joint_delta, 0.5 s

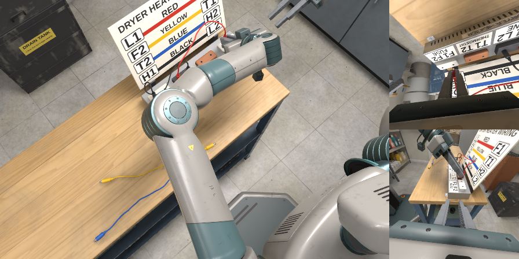R joints 99 75 -108 76 -27 76 -92, 590 -460 107, 15 83 -53, 98 -18 0, 28. L joints 105 -15 -105 85 -120 71 -85, 644 -280 112, 68 -19 -71, 28 96 0, 10. Torso joints 631. Base. Camera 248 229 1008, 25 -23 -94, -68 -73 0

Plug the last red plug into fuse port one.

R501500500500499501501500 L495498490509479500520490 B500500500
